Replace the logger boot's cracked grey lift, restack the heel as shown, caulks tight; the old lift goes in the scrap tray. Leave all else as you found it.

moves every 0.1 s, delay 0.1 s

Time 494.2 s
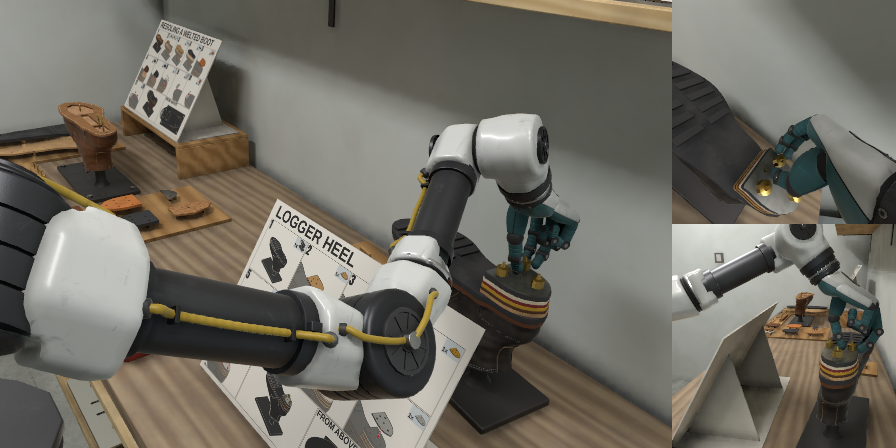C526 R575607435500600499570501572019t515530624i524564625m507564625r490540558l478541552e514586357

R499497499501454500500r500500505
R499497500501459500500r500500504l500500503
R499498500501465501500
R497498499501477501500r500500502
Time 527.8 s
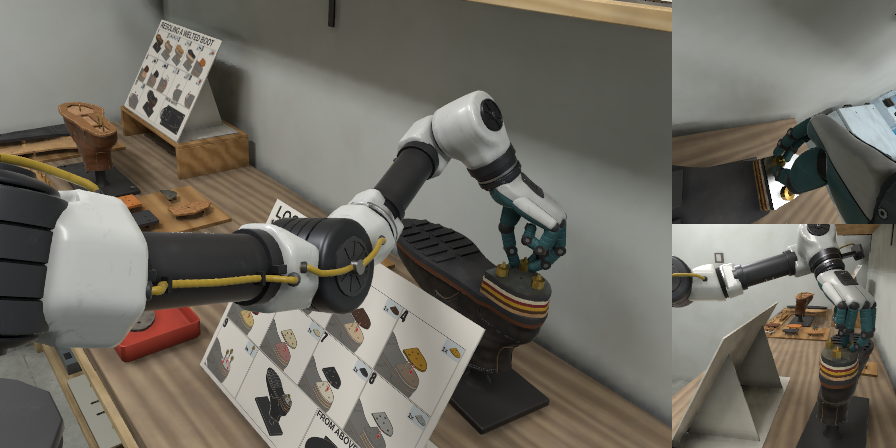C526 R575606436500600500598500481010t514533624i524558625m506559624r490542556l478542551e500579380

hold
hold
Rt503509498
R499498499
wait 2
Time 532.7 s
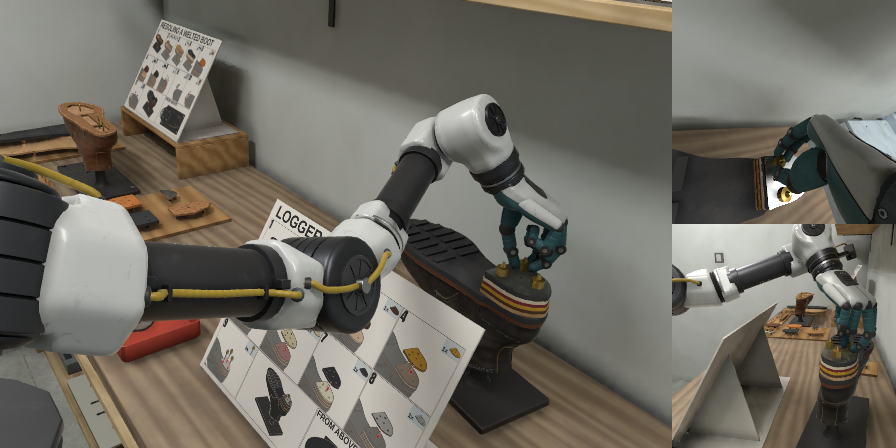C526 R575606436500600501599500488010t514533624i524559625m506559625r490541557l479541552e501582377

hold
hold
R499498499500488501500t502509497i499496499m500497499r500501500
R499498499500474501500t501503499i500498499m500499499r499500500
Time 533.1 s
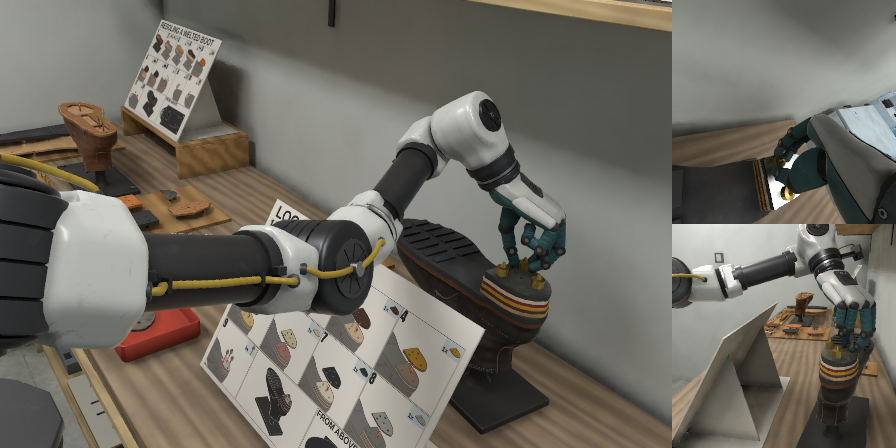C526 R575606436501600500598499482010t514534624i524559625m506559625r490541556l478542551e499579380

R499498499500462500500t500499500i500501500m500501500r500499500
R499498499500455500500t499497500i500503500m500504500r500499500
R499498498500452500500t499496500i500504500m500504500
R498498498500451501500m500503500
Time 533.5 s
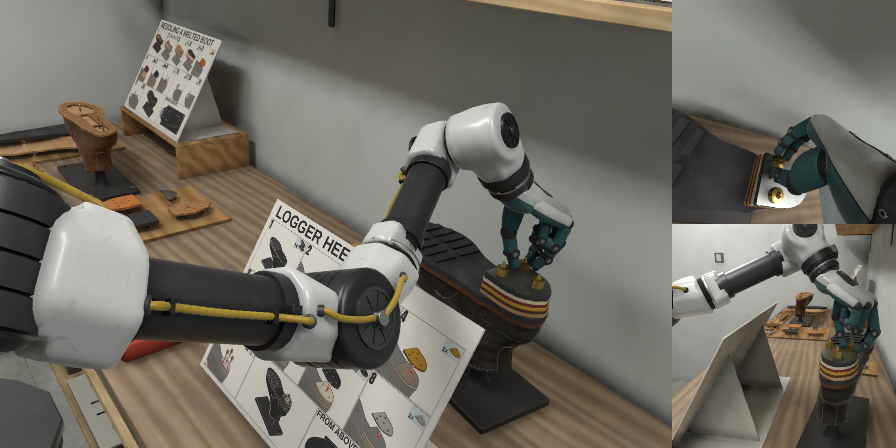C526 R575606436500600500593500536015t514531624i524561625m506561625r490541557l478542551e506587368

R498498499500451501500m500502500r500500501l500500501
R498497499500450501500t501500500i500501500r500500503l500500502
R498497499501453501500i500501500r500499504l500499503
R498497499501455501500r500499506l501498505
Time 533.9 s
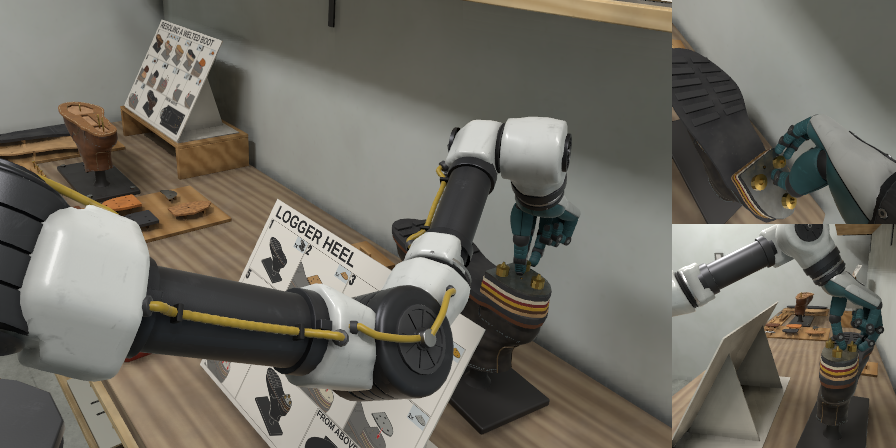C526 R575606436500600499549501587020t514529624i524563625m506564625r490541558l478541552e516584356

R499498499501460500500m500501500r500500505l500499503
R499498499501465500500i500501500r500500504
R498498499501476501500l500500502
Rr500500502
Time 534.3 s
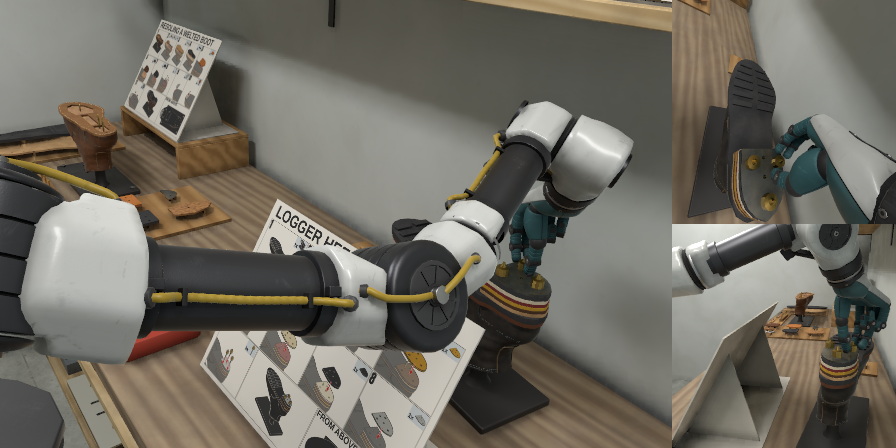C526 R575606436500600500498500600020t515529624i524564625m506565625r490540564l478540556e518574360

hold
R498498497500500499500l500500502
hold
hold
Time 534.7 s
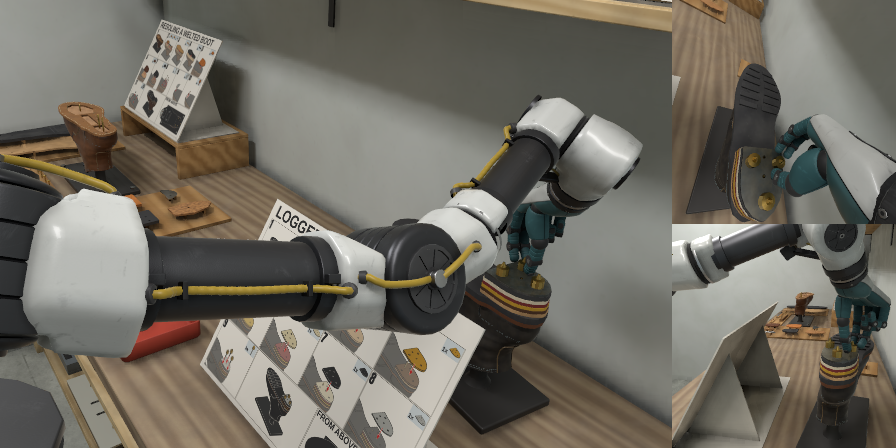C526 R575606436500600500493500600021t515529624i524565625m506565625r490540566l478540559e518571363

R498498499500501500500t500505500i500496500m500496500l501499501
R497498499500502500500
R497498498500503500500t500505500i500496500m500496500
R498498498500503500500t500500499i500496500m500496500
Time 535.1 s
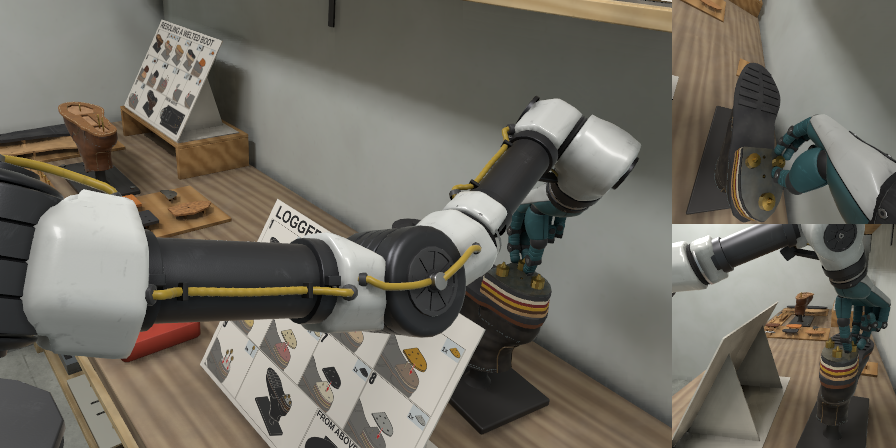C526 R575606436500600500495500600015t514531625i524561625m506561625r490540566l479539560e518572363

R498498499500504500500i500496500m500496500
R498498499500508500500t501505499i499500500m500500499l500500499
R498498498500519500500t502512498i499499499m500499499r500501498l500500498
R498497498500531500500t502516496i499498498m500498498r500500497l501500497
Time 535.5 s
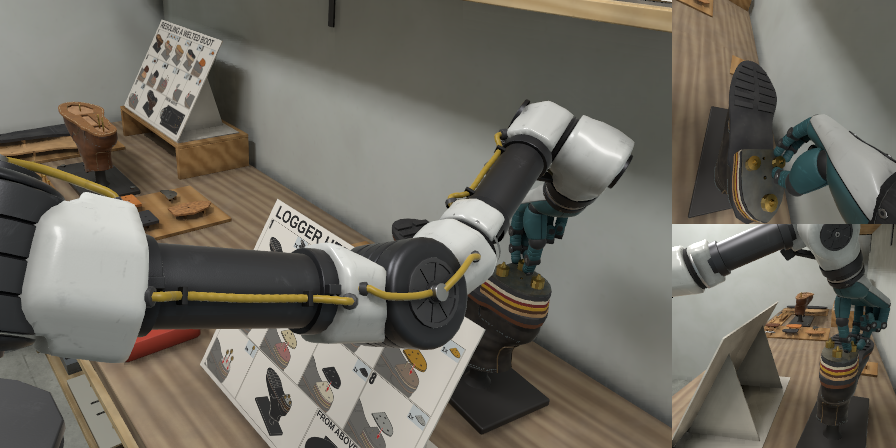C526 R575606436500600499505501600013t514532624i524559625m506559625r490540566l479539559e518574361

R497498499500539500500i499496498m500496498r500500497
R498498500501543500500i499494498m500495498r500500497l501501497
R498498500500548499500i499493498r500500497
R499498501500553499500r500500497l500500498
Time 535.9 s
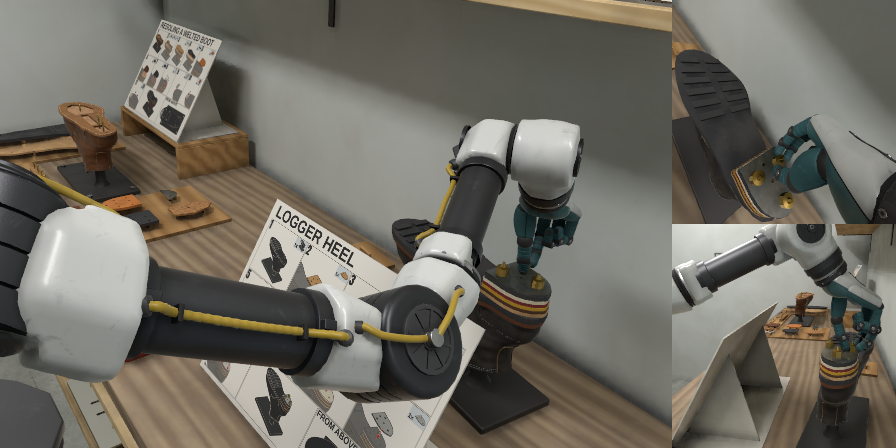C526 R575606435499600500556500583010t514535624i524561625m506559624r490540562l479539556e517583354

R499497501500557500500r500500497l500500498
R499498501500558500500
R499498500499554499500i499495499r500501497l500501498
R499497500499546499500
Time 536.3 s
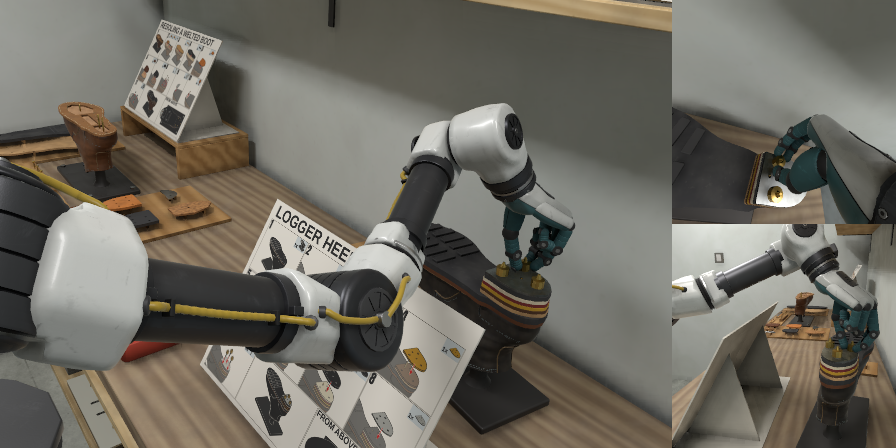C526 R575607436499600501598501518010t513534624i524559625m506559624r490540559l479540553e506587368

R499497500499532499500
R499497499499516499500t504513496r499501499l500501499
hold
hold
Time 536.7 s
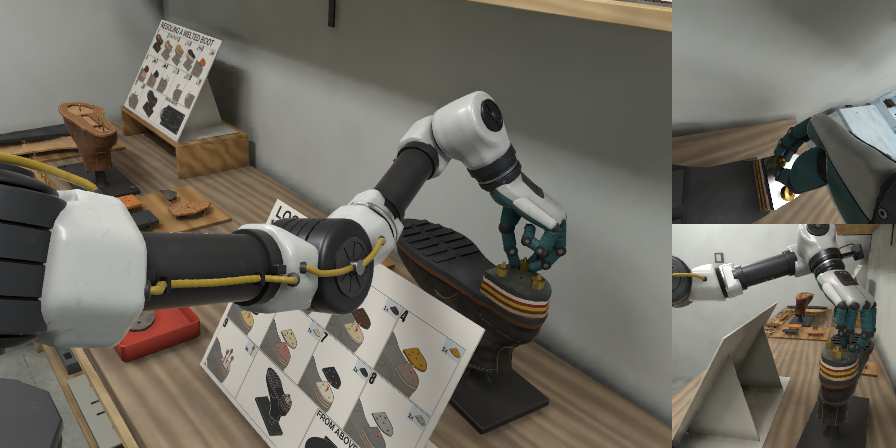C526 R575606436500600500598500480010t513534624i524559625m506559624r490541557l478541552e500579380

R499498499500487500500t504510497i499497499m500497499r500501499
R499498499500474500500t501503499i500499499m500499499r501500500
R499498499500462500500t500499500i500501500m500501500
R499498499500455500500t499497500i500503500m500504500r500499500
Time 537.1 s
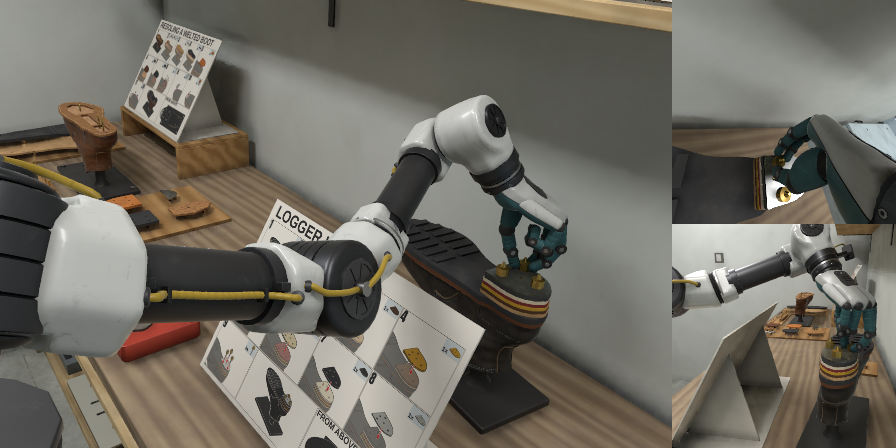C526 R575606436500600500600500503011t514533624i524560625m506559624r490542557l478541552e502583376

R498498499500451500500t499497500i500503500m500504500
R498498499500450500500m500503500
R498498499500449500500
R498498499500450500500i500501500
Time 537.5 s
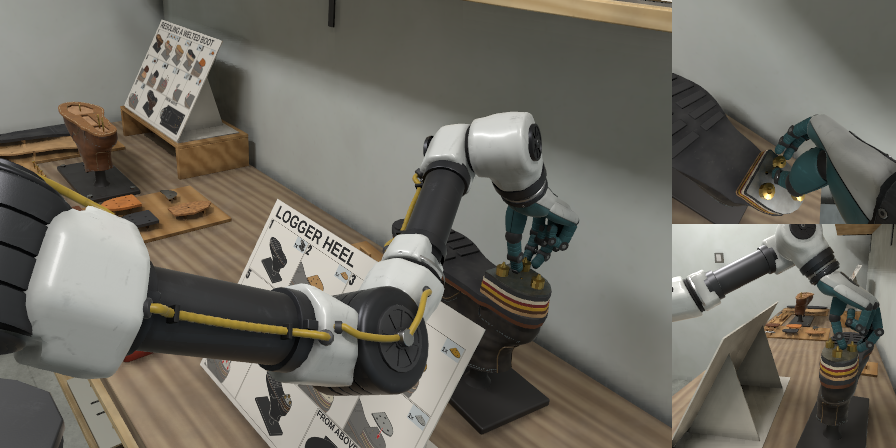C526 R575607436500600500576500565018t514530624i524563625m506563624r490541557l478541552e511587360

R498498499500453501500t499499500
R499497499500455501500t499498500
R500497499501459500500
R499498499501464500500t500499500r500499502l500499502
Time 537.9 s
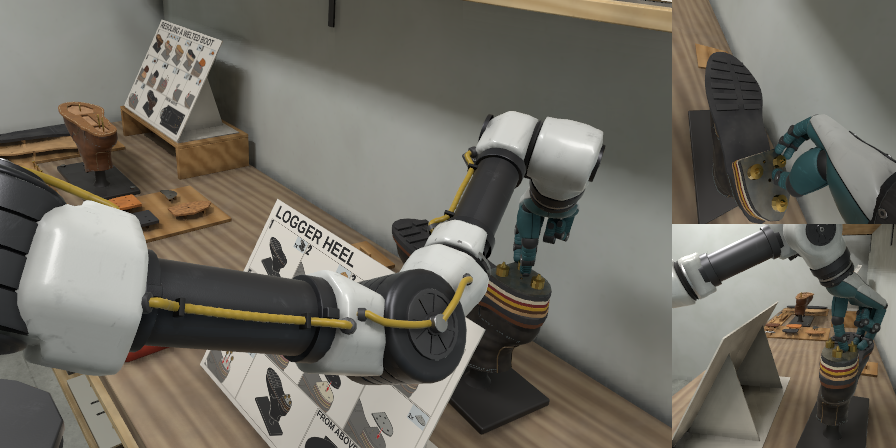C526 R575606436500600499521501598019t513529624i524563625m506563624r490541557l478541552e518580356

R498498499501476500500t501500500i500501500m500501501r500500504l500499503
Rt502501500r500499503l500499503
Rm500501501r500501505
R497498497500500500500l500500502
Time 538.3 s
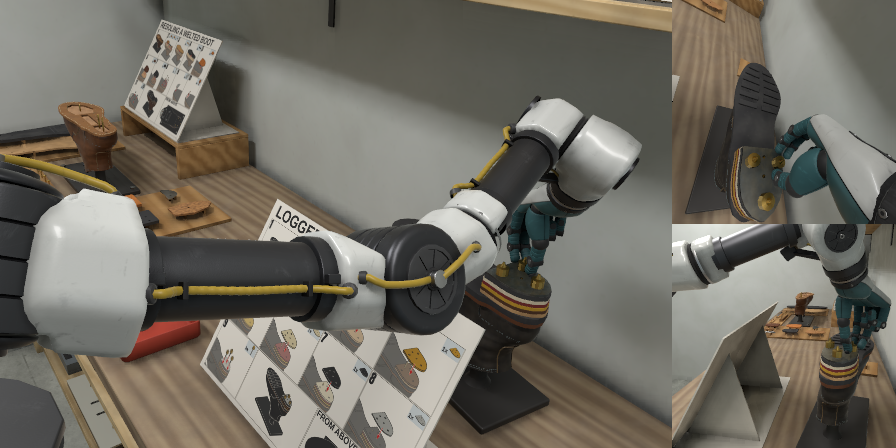C526 R575607436500600500493500600020t514528624i524564625m506564625r490540560l478540554e518571363

R498498498r500500504
Rl500500502
hold
Rt500505500i500497500m500495500r500500502l501499503
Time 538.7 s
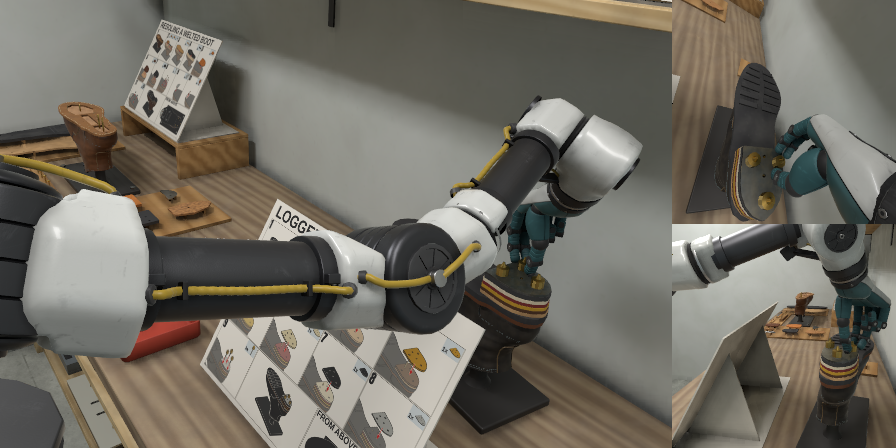C526 R575607436500600500493500600020t515529624i524564625m506564625r490540564l478540557e518571363

R497497498500501500500l501499503
R497497498500502500500i500496500m500495500
R498497499500503500500t501499500i500496501m500496500
R498497499500503500500m500499500
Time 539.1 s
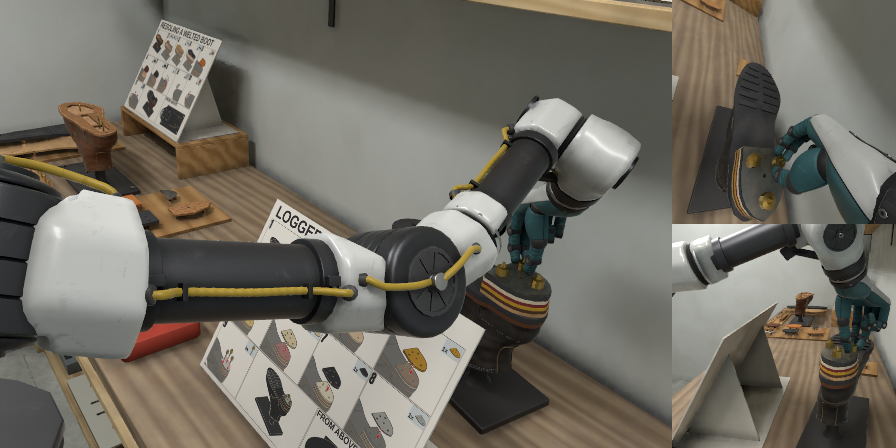C526 R575606436500600500495500600014t514532625i524561625m506560626r490540566l479539560e518572363

R497498499500505500500t501503499i500501500m500499499
R498498498500510500500t501510498i499499499m500498499r500500498l500500499
R498497498500521500500t501509498m500497498r500500497l500500497
R498497498501532500500t501507498
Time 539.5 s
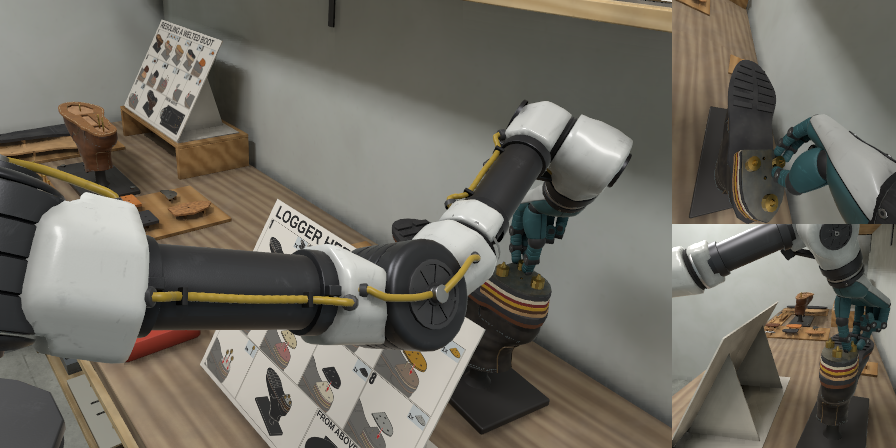C526 R575606436499600499506501600012t515532624i523560625m507559625r490540565l479539559e518574360

R497498499501540499500t501507498i500498499m499496498r500500497l501500497
R498498499500545499500t501508498i500497499m499495498r500500497l501501498
R498498500500549500500t501509498i500496498m499494498l501501498
R498498500500554500500t501510498m500494498r500500497l500500498
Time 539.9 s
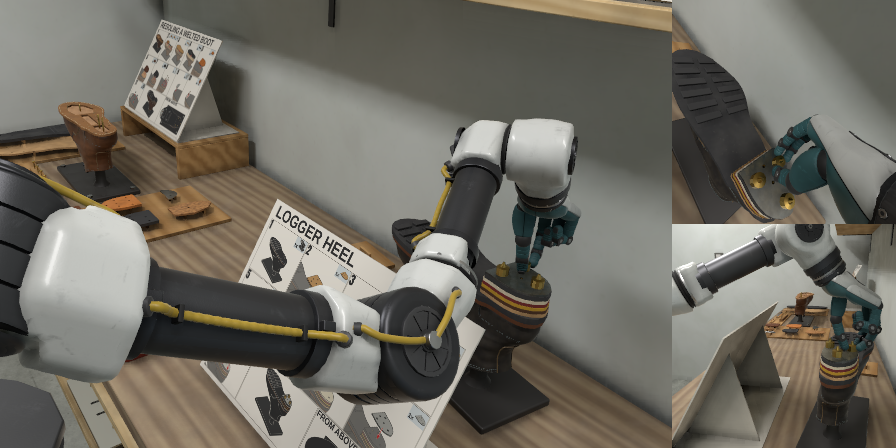C526 R575606436500600500553500585011t515533624i524560625m506559625r490540562l479539556e516584355

R498498500500557500500t502511497i499495498l500500498
R498498500500558500500t502512496r500500497l500500498
R498498500499552500500m500494498l500501498
R498498500499544500500r499501498
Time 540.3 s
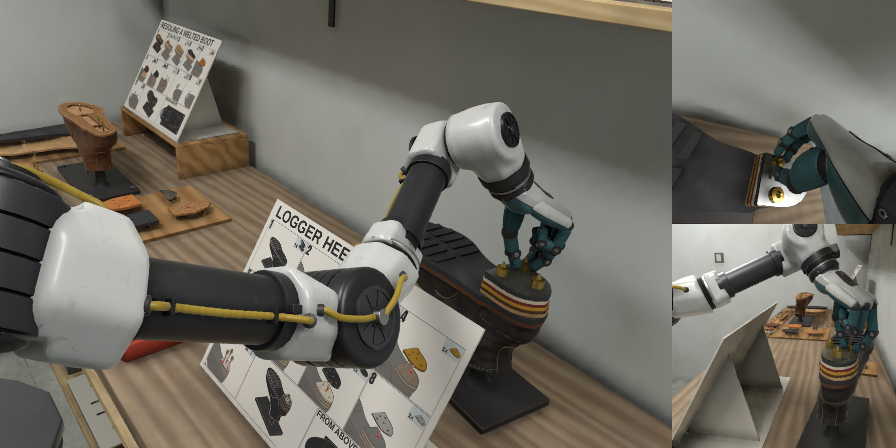C526 R575606436500600501599500514010t514533624i524559625m506558625r491540559l479540553e506587369

R498498500499528500500l500501499
R498498499499513500500
Rt503512496m500494497r500501499l500501499
R498498499500500500500
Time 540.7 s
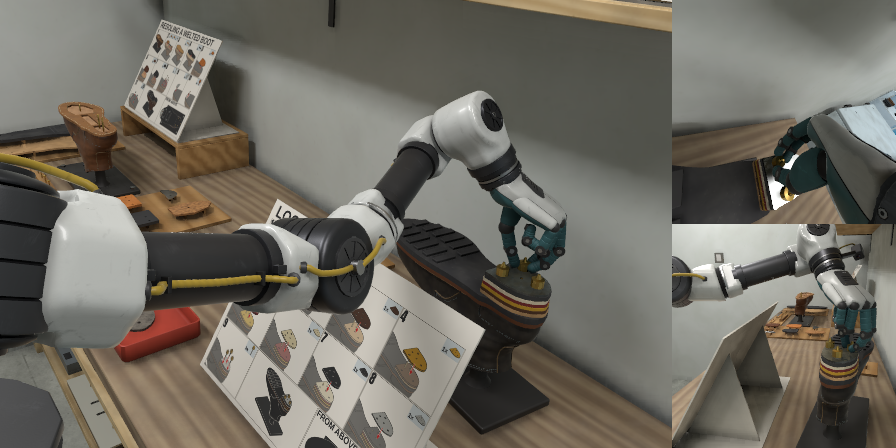C526 R575606436500600500598500480010t514533624i524559624m506558625r490541557l478541552e500579380

hold
Rr500501499
R498498500500496500500t502508498i499497499m500496498
R498498500500485500500t500502500i500499500m500499500r499500500
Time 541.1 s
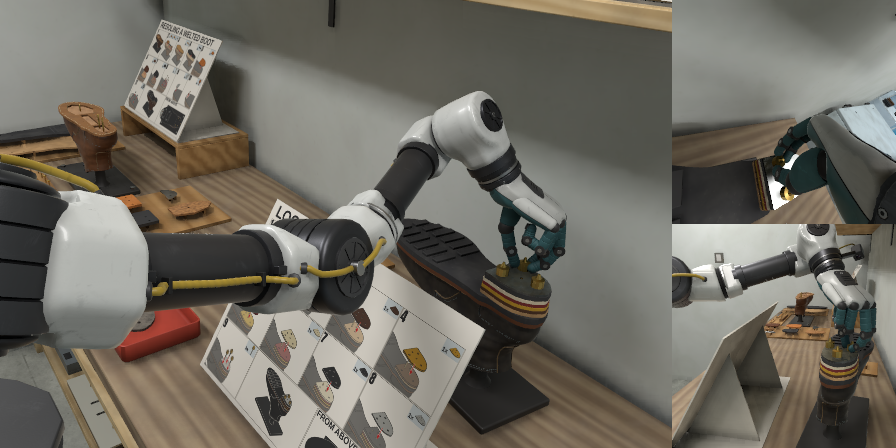C526 R575606436500600500598500481010t514533624i524559625m506558625r490542556l478542551e500579380

R499498500500472500500t500498500i500501500m500501500r500499501
R499498499500461500500t500496500i500503500m500504500
R499498499500454500500i500503500
R498498499500451501500i500502500
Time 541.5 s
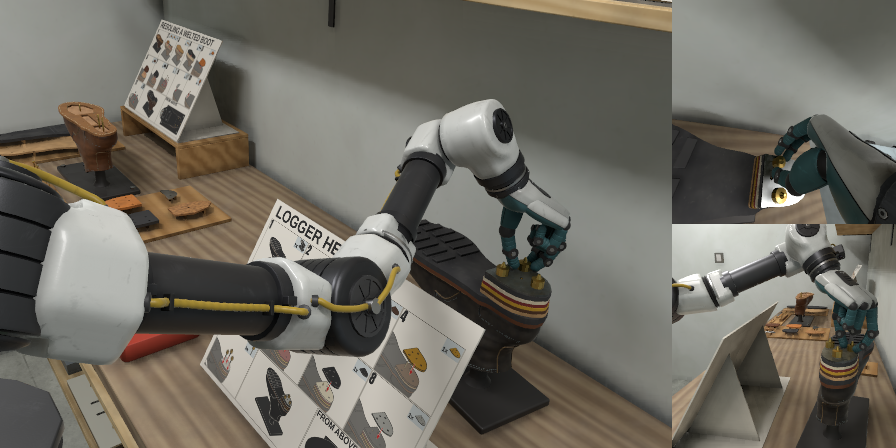C526 R575606436500600500597500523015t514530624i524561625m506561625r490541557l478542551e504585372

R498497499500451501500m500503500r500500501l500499501
R499497498501450500500i500501500r500500503
R499498498501451500500r500499504l501498505
R499497498501454501500t501500500i500502500m500501500l500499504
